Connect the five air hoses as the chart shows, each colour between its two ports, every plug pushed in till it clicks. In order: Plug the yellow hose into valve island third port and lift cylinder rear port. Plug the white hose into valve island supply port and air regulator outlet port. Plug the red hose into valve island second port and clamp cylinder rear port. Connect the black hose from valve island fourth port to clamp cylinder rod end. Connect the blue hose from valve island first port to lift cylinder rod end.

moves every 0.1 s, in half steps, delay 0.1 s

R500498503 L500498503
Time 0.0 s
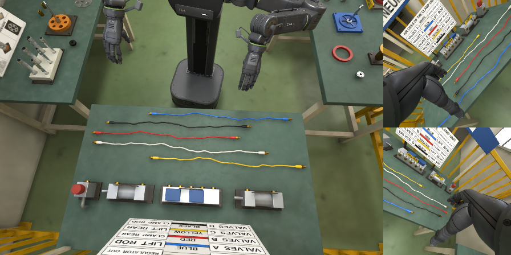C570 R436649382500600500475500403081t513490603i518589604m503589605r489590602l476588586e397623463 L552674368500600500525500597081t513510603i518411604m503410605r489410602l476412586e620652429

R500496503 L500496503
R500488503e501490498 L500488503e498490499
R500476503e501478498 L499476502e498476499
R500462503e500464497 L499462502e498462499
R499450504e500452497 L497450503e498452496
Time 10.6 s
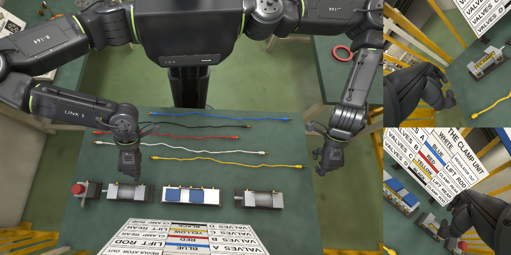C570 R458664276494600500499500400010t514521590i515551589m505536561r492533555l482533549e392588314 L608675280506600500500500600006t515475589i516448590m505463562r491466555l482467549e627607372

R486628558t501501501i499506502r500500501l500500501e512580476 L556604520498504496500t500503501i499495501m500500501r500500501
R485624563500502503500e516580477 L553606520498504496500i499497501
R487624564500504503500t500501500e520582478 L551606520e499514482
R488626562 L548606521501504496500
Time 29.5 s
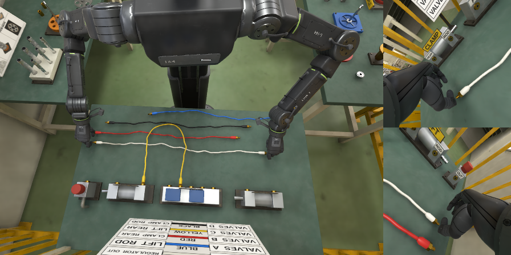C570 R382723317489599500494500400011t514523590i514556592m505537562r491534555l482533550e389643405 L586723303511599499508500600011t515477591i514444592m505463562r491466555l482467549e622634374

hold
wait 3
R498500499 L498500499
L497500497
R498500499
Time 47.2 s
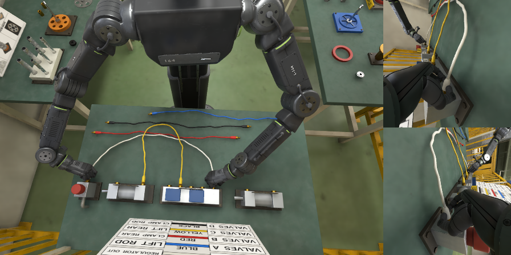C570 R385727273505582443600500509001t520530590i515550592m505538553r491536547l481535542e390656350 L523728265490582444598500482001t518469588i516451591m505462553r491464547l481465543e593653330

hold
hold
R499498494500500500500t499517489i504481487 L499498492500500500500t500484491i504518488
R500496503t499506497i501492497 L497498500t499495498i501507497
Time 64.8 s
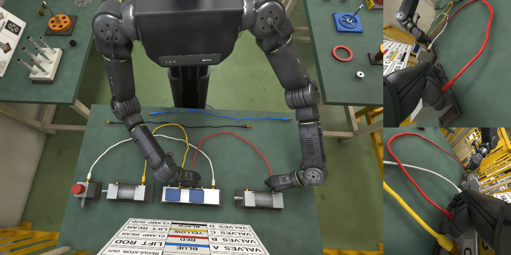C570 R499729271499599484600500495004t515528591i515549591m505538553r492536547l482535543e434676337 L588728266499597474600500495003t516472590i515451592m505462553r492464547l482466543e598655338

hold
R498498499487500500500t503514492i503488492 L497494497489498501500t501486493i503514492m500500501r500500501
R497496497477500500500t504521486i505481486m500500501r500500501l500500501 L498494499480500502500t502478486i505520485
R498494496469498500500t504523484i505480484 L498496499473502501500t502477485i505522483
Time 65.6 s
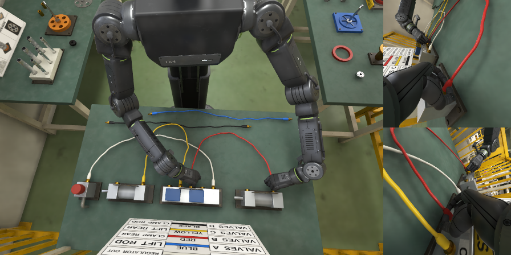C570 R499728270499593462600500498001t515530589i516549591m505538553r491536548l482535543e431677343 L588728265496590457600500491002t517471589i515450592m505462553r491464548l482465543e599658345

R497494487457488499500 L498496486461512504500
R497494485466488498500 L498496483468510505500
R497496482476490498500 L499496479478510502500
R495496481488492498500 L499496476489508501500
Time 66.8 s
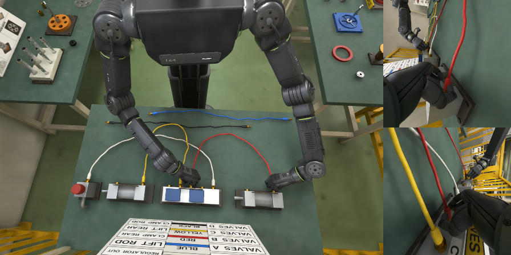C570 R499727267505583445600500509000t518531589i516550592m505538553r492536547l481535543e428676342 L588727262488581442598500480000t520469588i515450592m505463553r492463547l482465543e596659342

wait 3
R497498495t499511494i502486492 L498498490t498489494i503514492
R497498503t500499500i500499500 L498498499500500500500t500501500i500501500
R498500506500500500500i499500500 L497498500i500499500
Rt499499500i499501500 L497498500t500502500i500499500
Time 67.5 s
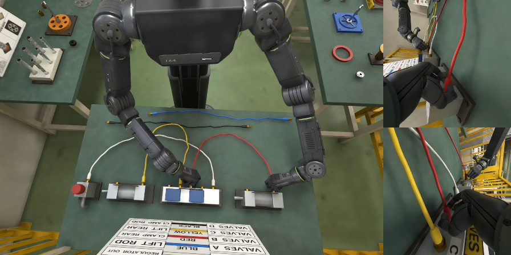C570 R499727267505583444600500509002t519530589i517551593m505538553r492536547l481535543e427676342 L588727261488581442598500480001t521470588i515450592m505463553r492463547l482465543e597659343

Rt500498500i500501499 Lt500502500i500498500
R497494507t500497500i500502499 L498492506t500502500i500498500
R486472517t498494501i499504499m500499503r500498502l500499503 L498470519t497506502i499495499m500501504r500502502l500502502e526492529
R472450529501502498500t497495501m500500505r500499503 L496448530500496500500t494506502i499496499m500501506r500501502l500501502e544486554
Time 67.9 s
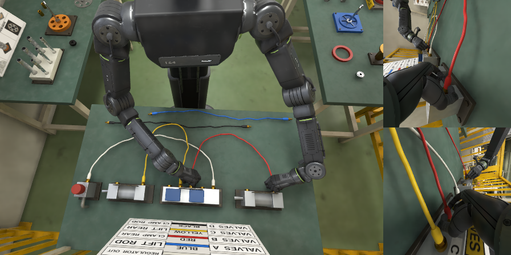C570 R499727267505583444600500509006t519527589i515554592m505538553r492536547l481535543e426676344 L588727261488581442598500480006t521473588i515447593m505463553r492464547l482465543e598659345

R449440544503510497500t497496501m500500505r500498505l501499505 L492440545503486503500t495503501i500498499m500501506r500502505l501502504e555482578
R431440557505520494500t498498501m500500505r500500504 L487442554508472506500t496500501m500500505r500500504
R416450566509532492500i500499500m500500504r500500502 L482450560510462510500m500500504r500501503l500500502
R411458569510540490500m500499504r500500502l500500501e455496607 L480456563511456512500r500500502l500500501
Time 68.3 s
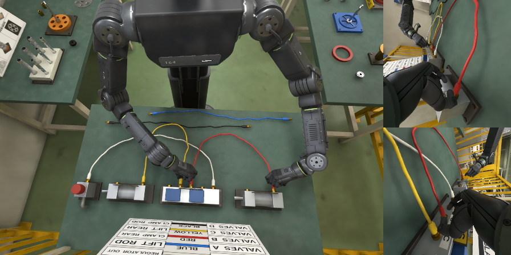C570 R491718274503584446600498503012t515523590i514557592m505537559r492535552l482534548e417676353 L587718268493582443599501489011t515477590i515444591m505464560r492465552l482467547e607656359

R408466570512546489500t499500500l500500501 L477462566513454513500l500500501
R408470570510548490500r500500502l500500501 L476468568513454513500r500500502
R405474570512550492500l500500501 L478474569513454513500l500500501
R403478569512550492500r500500501 L476478571511454512500l500500501
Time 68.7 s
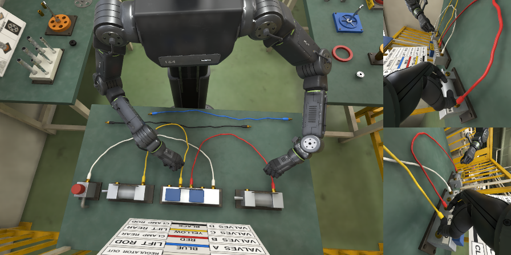C570 R478713284497587450598493482011t515523590i514556592m505536562r492535554l482533549e412675367 L585713277501585448599507512010t515477591i515444591m505464562r492466554l482467548e612651370

R401482569513550490500r500499501 L477480574512454510500r500500501l500500501
R401484569512548489500e490464618 L475482575512454510500l500500501
R401486569510548490500l501499501 L474484574513454513500
R401488569512550492500 L469486573511456514500
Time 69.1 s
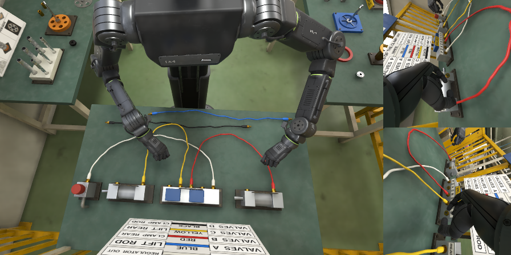C570 R461709297489591459587489453011t514523590i514556592m505536562r492534555l482533549e408669391 L582710290511589457590510542010t515477591i515444591m505464562r492466555l482467549e620637380

R399492570512550492500 L472488570511456514500l501500501e482508580
R399496570513550490500 L478492569511454512500
R397500571513550490500 L483494569512452510500
R397502571512550492500 L486496568512452510500
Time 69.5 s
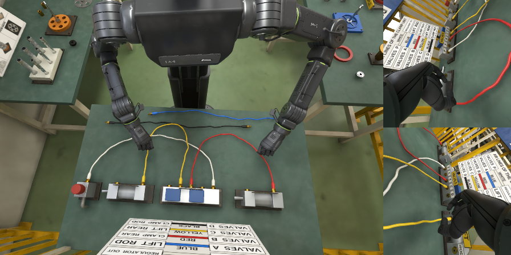C570 R445708308485594469571488430011t514523590i514556592m505536562r492534555l483533550e409660407 L577709302513593465577513563010t515477591i515444591m505464562r492466555l482467550e615641395

R397504571512550492500 L486500568514452508500
R399506570512548492500 L484504567514452508500
R399508568512548492500 L483508569514452508500
R399510568513550490500e532454559 L482512567514452508500
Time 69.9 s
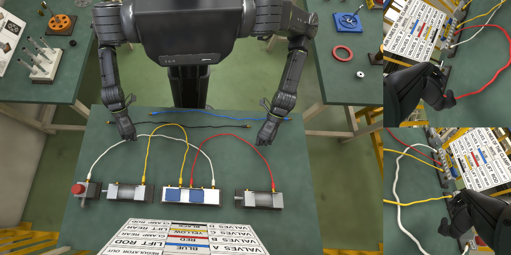C570 R431708318484596478552490415011t514523590i514556592m505536562r492534555l483533550e411653417 L575708312515596475559512580010t515477591i515444591m505464562r492466555l482467550e604648408

R398514566513550490500e533458552 L482514567514452508500
R396518568513550490500e530464542 L483516569514452508500
R398524566513550490500e529472534 L483520569514454511500
R399530568512548492500e540488527 L484526564514454511500
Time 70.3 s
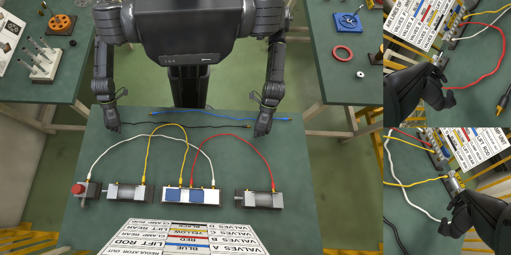C570 R413711330486599491524494403011t514523590i514556592m505536562r492534555l483533550e416644427 L572711325515598487532507594010t515477591i515444591m505464562r492466555l482467550e580654425

R403540566511542493500e536496519 L485536560512456510500
R411548562508536493500e535508510 L486546553512460507500e404504530
R431554550e522512502 L487552541509472505500e443500516
R451554535504514498500e507512495 L491554527
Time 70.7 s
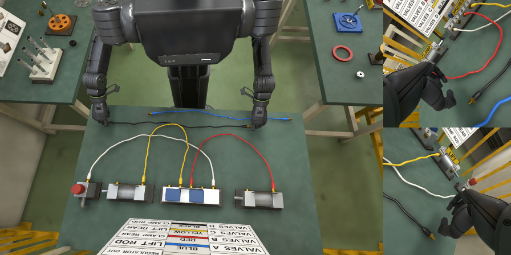C570 R400716340489599498504498400011t514523590i514556592m505536562r492534555l483533550e420644429 L570716334511599496511503599010t515477591i515444591m505464562r492466555l482467550e567654430

R475540518e499508494 L496540515
R488522508e498504496 L499524507502498501500
Re501502498
hold
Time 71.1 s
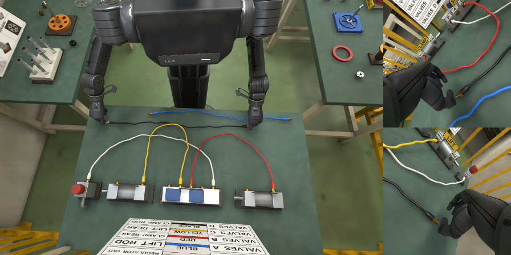C570 R393723344490599500498500400011t514523590i514556592m505536562r492534555l483533550e420645428 L569723338510599499504501600010t515477591i515444591m505464562r492466555l482467550e564654431

L500500497
hold
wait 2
R504500495 L504502495
hold
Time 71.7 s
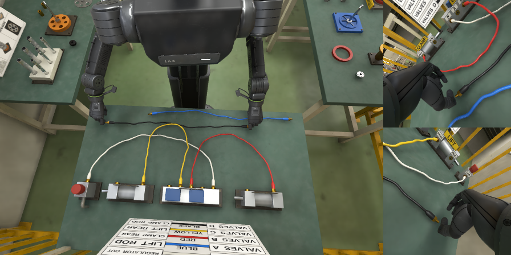C570 R393723345490599500498500400011t514523590i514556592m505536562r492534555l483533550e421645428 L569723338510599499504500600010t515477591i515444591m505464562r492466555l482467550e564654431

hold
R503500497 L501500496
hold
hold
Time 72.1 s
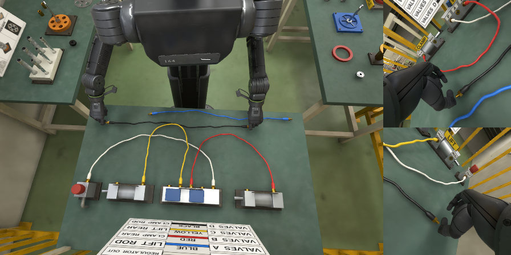C570 R394723344490599500498500400011t514523590i514556592m505536562r492534555l483533550e421646428 L569723337510599499504500600010t515477591i515444591m505464562r492466555l482467550e564654430

hold
R511522496 L493522499e502506494
R519542495 L484546500e502512488
R521560494500502500500 L483564499e498520483
R515564494 L487570500500498500500e501522480
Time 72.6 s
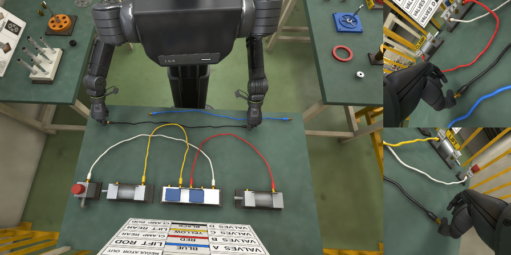C570 R395726344490599500498500400011t514523590i514556592m505536562r492534555l483533550e422648427 L568726337510599499504501600010t515477591i515444591m505464562r492466555l482467550e564655430

R508560493 L493564499e509520479
R504550495 L496554499
R501534496 L498536499
hold
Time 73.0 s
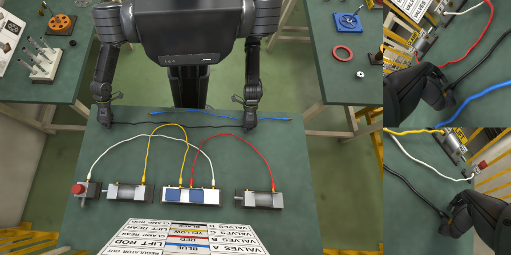C570 R397736343490599500497500400011t514523590i514556592m505536562r492534555l483533550e423653424 L567737337511599499503501600010t515477591i515444591m505464562r492466555l482467550e565659427

R501508498
L502504501
Lt500501500
Rt500502500i500497500 Lt500498500i500502501
Rt500505500i500495500 Lt500496500i500504501
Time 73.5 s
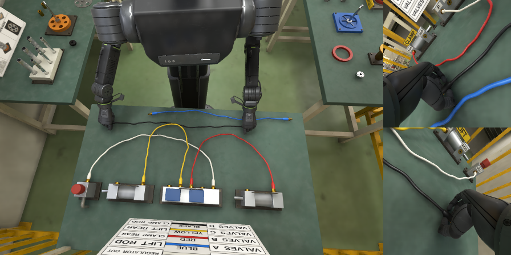C570 R397738343490599500497500400011t514523590i514556592m505536562r492534555l483533550e423654423 L566739337510599499503501600010t514476590i515444591m505464562r492466555l482467550e565659426

hold
Ri500495500 Li500504501
Rt500498500i500499500 Lt500498500i500504501
Rt501501498i501496498m500500499r500500499l500500499 Lt500501500i500501500
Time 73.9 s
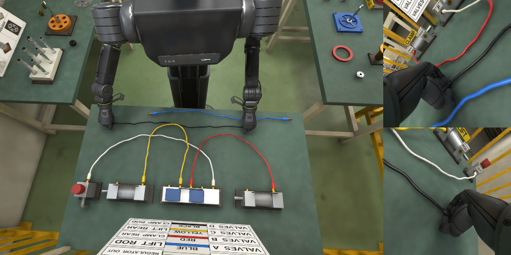C570 R397738343490599500497500400006t514527591i515553592m505536562r492534555l483533550e423654423 L566739337510599499503501600006t514473590i515446591m505464562r492466555l482467550e565659426

Rt501505497i501494497m500500497r500500497l500500498 L502504501t501498498i501504498m500500499r500500499l500500499
Rt501507496i502493496 Lt501495497i501507497m500500497r500500497l500500498
Rt500508497i501493497m500500497l501500498 Lt501494497i501507497
Rm500500497r500500498l501500498 Lt501493497i501507498m500500497l500500498
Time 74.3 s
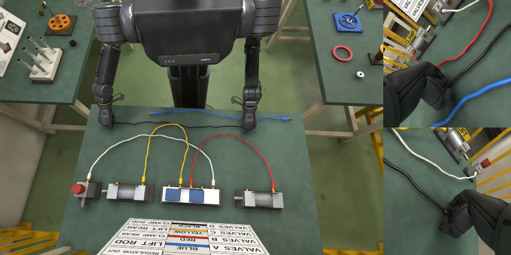C570 R397738343490599500497500400004t515527589i516550590m506536560r492534553l482533548e423654423 L567739337510599499503501600004t515473589i515449590m506464560r492466553l482467549e565659426

Rr500500498 Lm500500497r500500498l500500498
Rt501508497i501494498m500500497r500500498l500500498 Lr500500498
Ri501493498r500500498l500500498 Lt500493498i501506498m500500497r500500498l501500498
Lr500500498
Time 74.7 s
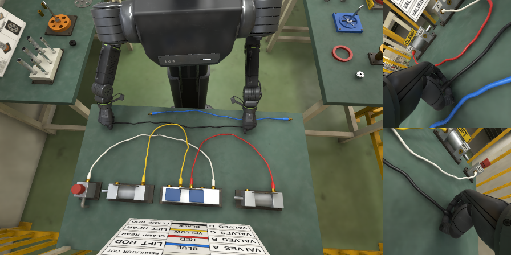C570 R397738343490599500497500400003t514527590i515550591m506536556r492533551l483533546e423654423 L567739337510599499503501600003t515472589i515450590m506464557r492466551l482467547e565659426

Rt501508496m500500498r500500498l500501498
R503486497 L499494494500502500500t501493497i501507498m500499498r500500498l500500498
R508464493 L498480483500506500500
R518444481500496500500m500501499r499501499l500501499 L499466473500516500500
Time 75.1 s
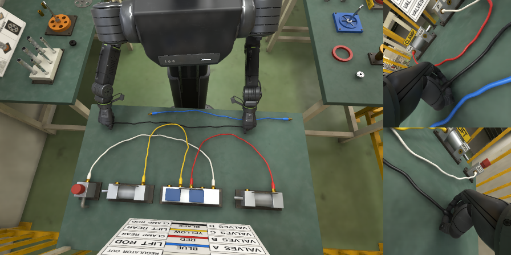C570 R397737343490599500497500400003t514527590i515549591m506536554r492533549l482534544e424653423 L566738337510599499504501600003t514472590i515450591m506463554r492466549l483467545e566659426

R530432465500490500500 L498460468501528498500t501495498i501505498m500499499r499499499l500499499
R543430453499480502500 L496460463498538499500t501497499i501503499
R552434445499468502500 L495462462498544499500m500500501
R561442441499458502500t501508497m500501499r500501499l500501499 L495462462498546499500r500499500
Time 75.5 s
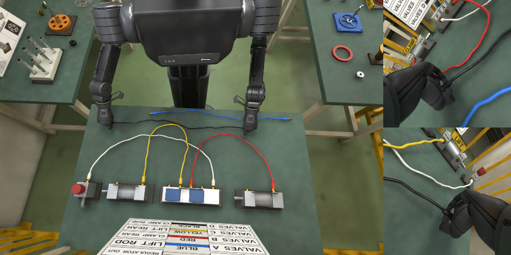C570 R402727338489599499504500400004t514528590i515549591m506537553r491534548l482534543e424652424 L566732332511599497519501598004t515472590i515449592m506462553r491465548l482466543e579658422

R567450439497454500500e451500478 L493464461498546499500i500504498
R573458438497452500500e451508468 L494466459498546499500t500495498i500505497m500500499l500499500
R575466439497452500500 L493468458500546500500t500494498r500499499
R577470439499452502500 L492470455500546500500t500493497i501506497
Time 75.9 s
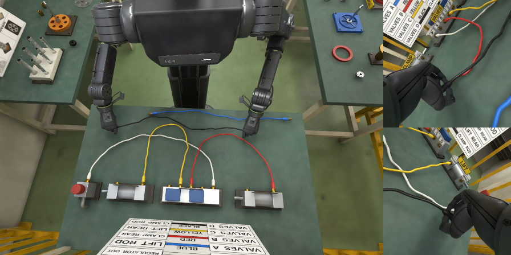C570 R411720329489599496525499403004t514528590i515549591m506538552r492535547l482535542e418653422 L565727327511599494541501591004t515473590i515449591m506462554r492465548l482466543e592655415

R580476439499452502500 L492472455500546500500t501492497i501507497
R582480443499452502500 L492476455498546499500
R581486447499450502500 L495476455498546499500i501508497
R583490451498450499500 L495478455497548500500
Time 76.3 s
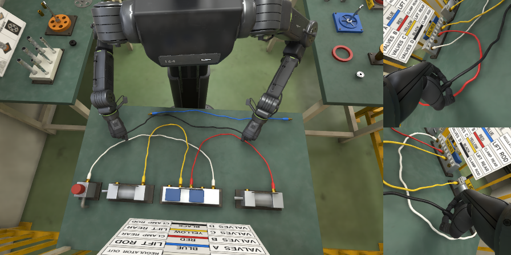C570 R424715319489599492550499413004t514528590i515549591m506538552r492535547l482535542e410656413 L563723319510599490563501578003t515472590i515450591m506462553r492464547l482465543e607649400

R587494452498452499500 L496482453497548500500i502508496
R592498453498452499500e477538417 L495484452500546500500
R590500455499452502500e488540413 L495488449500544500500
R591502458499452502500 L493488448498546499500
